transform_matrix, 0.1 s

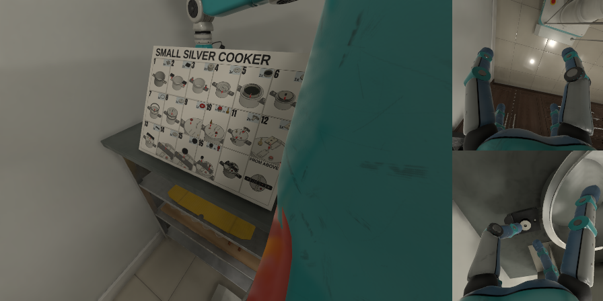R 510 -595 137, 0 0 -100, -51 86 0, 29, tips 0 -21 123, 93 0 111, 0 21 123, -96 0 109. L 300 297 167, 0 0 -100, -50 -87 0, 126, tips 0 73 123, 73 0 123, 0 -73 123, -73 0 123. Base. Head -60 38. Camera 120 -75 293, 39 -68 -62, -87 -50 0
right matrix: -0.863 -0.505 -0.001 0.510 -0.505 0.863 -0.004 -0.595 0.003 -0.002 -1.000 0.137; gripper: 0.029; thumb: 0.000 -0.021 0.123; index: 0.093 0.000 0.111; middle: 0.000 0.021 0.123; ring: -0.096 0.000 0.109
left matrix: 0.866 -0.499 0.000 0.300 -0.499 -0.866 0.002 0.297 -0.001 -0.002 -1.000 0.167; gripper: 0.126; thumb: 0.000 0.073 0.123; index: 0.073 0.000 0.123; middle: 0.000 -0.073 0.123; ring: -0.073 0.000 0.123
base: 0.000 0.000 0.000
head: -1.046 0.662

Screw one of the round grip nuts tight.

right matrix: -0.863 -0.505 -0.001 0.510 -0.505 0.863 -0.003 -0.595 0.003 -0.002 -1.000 0.137; gripper: 0.034; thumb: 0.000 -0.026 0.124; index: 0.094 0.000 0.111; middle: 0.000 0.026 0.125; ring: -0.095 0.000 0.110
head: -1.044 0.663
